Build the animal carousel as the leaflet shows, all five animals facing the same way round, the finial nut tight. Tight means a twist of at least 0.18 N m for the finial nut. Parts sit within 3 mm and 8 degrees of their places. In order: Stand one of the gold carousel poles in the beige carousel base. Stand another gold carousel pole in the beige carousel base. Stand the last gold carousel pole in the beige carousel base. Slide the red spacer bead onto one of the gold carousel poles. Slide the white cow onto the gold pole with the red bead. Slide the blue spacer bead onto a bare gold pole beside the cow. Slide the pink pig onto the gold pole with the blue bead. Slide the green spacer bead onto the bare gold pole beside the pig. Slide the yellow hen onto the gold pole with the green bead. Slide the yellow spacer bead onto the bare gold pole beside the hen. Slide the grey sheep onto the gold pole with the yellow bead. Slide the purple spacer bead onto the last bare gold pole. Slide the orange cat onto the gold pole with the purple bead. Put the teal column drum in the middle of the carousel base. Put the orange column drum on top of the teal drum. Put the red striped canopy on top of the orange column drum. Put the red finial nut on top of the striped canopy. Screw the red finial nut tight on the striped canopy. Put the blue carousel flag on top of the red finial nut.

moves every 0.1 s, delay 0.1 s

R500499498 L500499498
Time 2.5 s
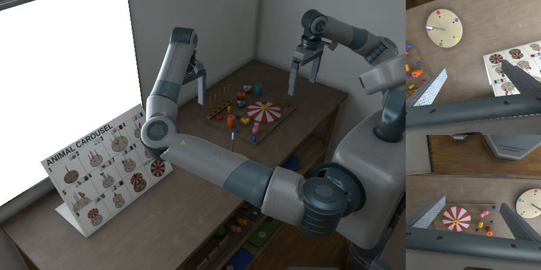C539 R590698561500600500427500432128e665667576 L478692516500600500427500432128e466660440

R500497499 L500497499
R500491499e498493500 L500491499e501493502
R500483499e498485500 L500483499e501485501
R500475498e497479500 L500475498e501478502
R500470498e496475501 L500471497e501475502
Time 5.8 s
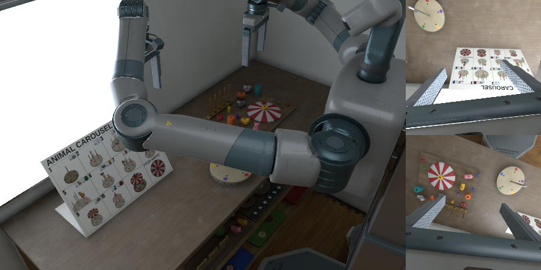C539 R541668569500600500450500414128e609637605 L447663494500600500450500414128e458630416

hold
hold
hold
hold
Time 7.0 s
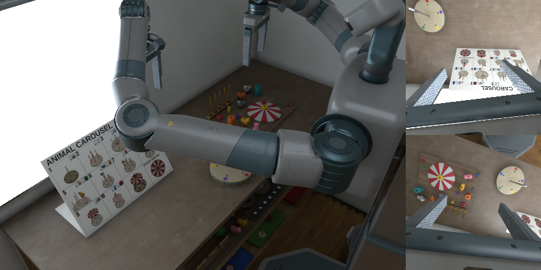C539 R540670570500600500447500415108e609637605 L448663492500600500451500413128e457629413

R468536524500525500464e496491499 L509502443500492500500e497477436
R462544530501531500500e488500498 L510503432500490500500e502469422
R459546534501533501464e481510497 L510505425500489499500e507473419
R458548535501534501500e475518496 L511505423500488499500e510487420
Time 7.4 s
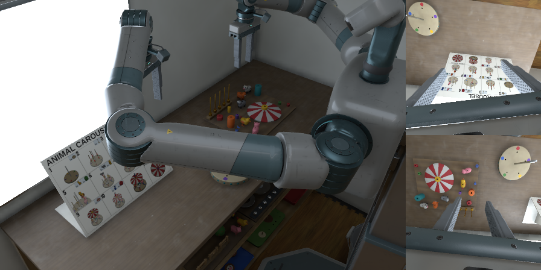C539 R528683579501600499423500436043e606636604 L451664472499600500460499409128e457620387

R457549536501534501500 L512505422500488498500e513500424
R457550537501534501500 L512503422500489499500
R458552536502533501500 L512503422500489499500
R463556532502530501500 L512502423500489499500
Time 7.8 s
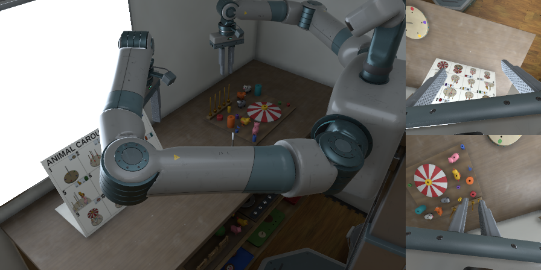C539 R513701593501600499404501474024e595644602 L454666444499600500473500404128e463621359

R469560525502525501500 L512503423499489499500
R479559517501517501500 L512504423499488499500
R487553510501510502500 L513506423499489499500
R494540504501505502500 L514505424499489499500
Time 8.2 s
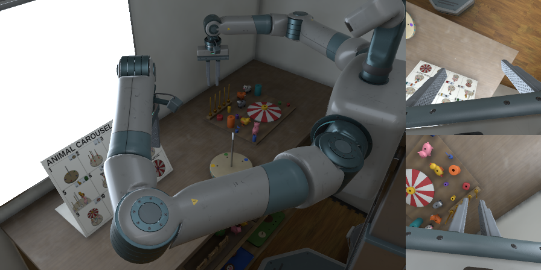C539 R502722601501600499400501502024e587654599 L458668417500600500487500401128e475627334

R498528502 L513504428499489500500
R500515500 L512503435499490500500
L509502445499492500500
L507502459499494499500
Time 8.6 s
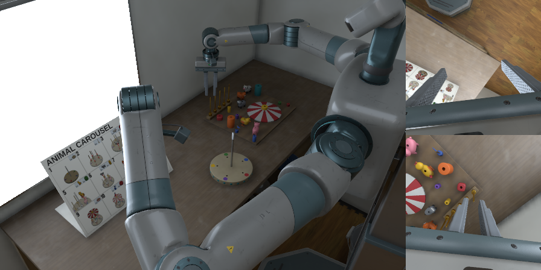C539 R501731602500600500400500505024e586657598 L463670392500600500500500400128e491633315

L505501473499496499500
L503500486
L502499494
L501499498500499501500
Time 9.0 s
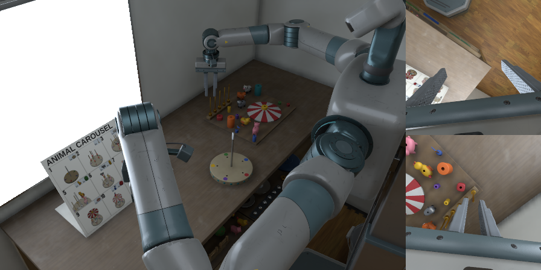C539 R501732602500600500400500505024e586657598 L464671382501600500505500400128e496635311

hold
hold
hold
hold
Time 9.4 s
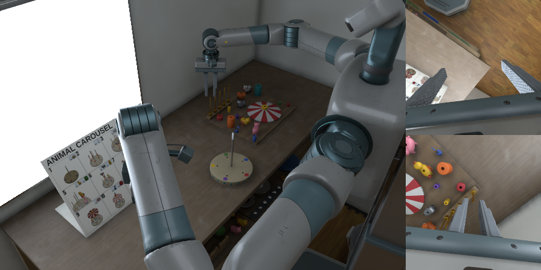C539 R501732602500600500400500504024e586657598 L464671382500600500506500400128e497635310

L502498501
R502499500 L503498501
hold
hold
hold
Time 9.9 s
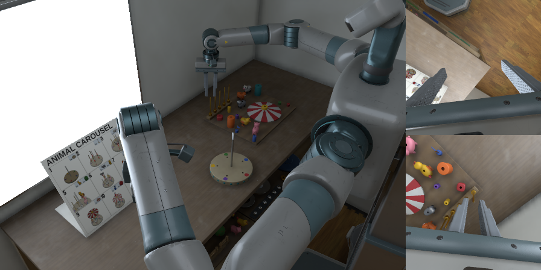C539 R501732602500600500400500504024e586657598 L464670382500600500506500400128e496635310

R501507500
R500516501
R501526501
R501529501
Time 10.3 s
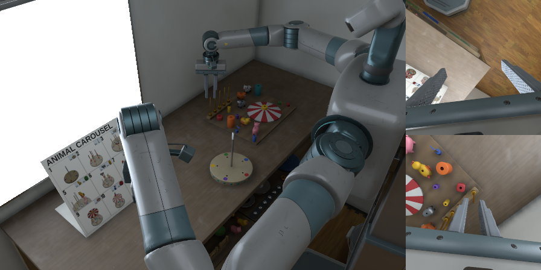C539 R501737602500600500400500504024e586660597 L464670382500600500506500400128e496635310

R501526500500500500500
R500519500
R500509500
R501503500500500500476
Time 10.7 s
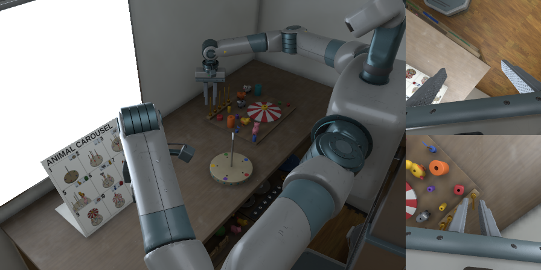C539 R501744602500600500400500504024e585663596 L464670382500600500506500400128e496635310

R501500500
hold
hold
R501498500
R501490500
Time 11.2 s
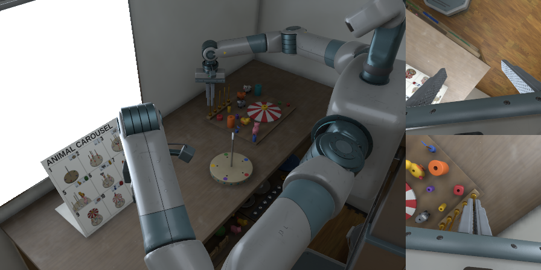C539 R501745602500600500400500505004e585663596 L464670382500600500506500400128e497635310

R501482497
R502481482
R502486463
R502492444e497498499
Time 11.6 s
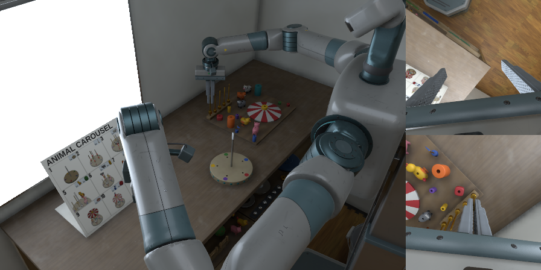C539 R501739597500600500400500505004e586661597 L464670382500600500506500400128e497635310

R502495432e492500497
R503496425
R504496423
R505496423
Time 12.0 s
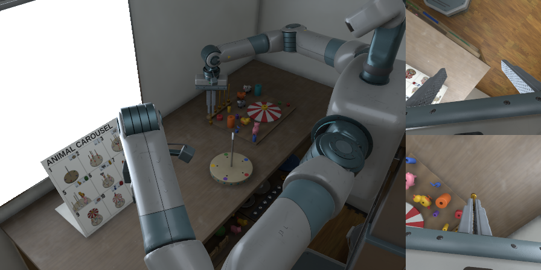C539 R501738571500600501400500505004e583662596 L464670382500600500506500400128e496635310

R505496422
R505496423
R504496423
R504495423
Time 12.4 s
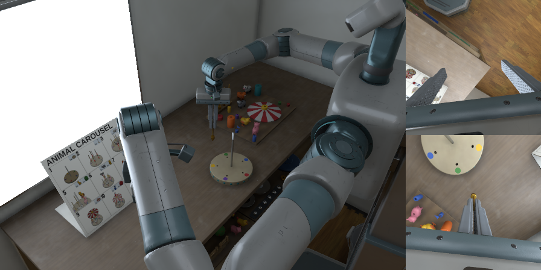C539 R503736543500600501400500505004e573664591 L464670382500600500506500400128e496635310

R506495422
R514494424
R523495429
R530499441
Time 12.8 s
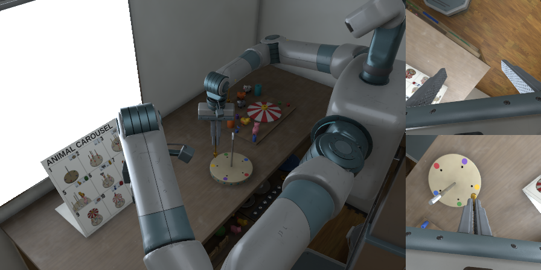C539 R507735516500600501400500505004e561668582 L464671382500600500506500400128e496635310

R531504454
R523510471
R513514485
R505512495
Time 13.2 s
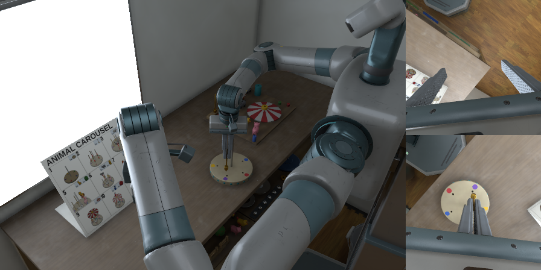C539 R515738503500600500400500505004e557673577 L464670382500600500506500400128e496635310

hold
hold
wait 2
R501501501
R501502502
